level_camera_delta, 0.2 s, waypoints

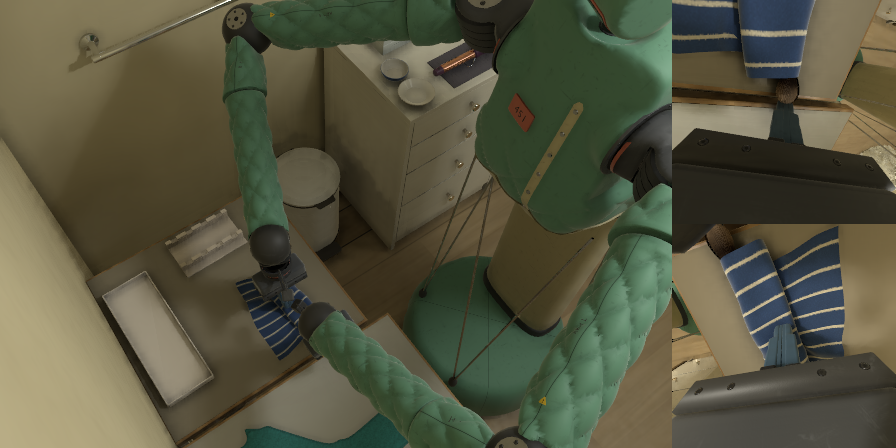R -107 1394 651, 11 98 -17, -83 0 -55, 0. L 12 1408 557, 18 96 20, 81 -26 53, 0. Base. Camera 2224, 0 85 53, 100 0 0

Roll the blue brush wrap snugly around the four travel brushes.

R500501500499500499505 L498500505 B500500501
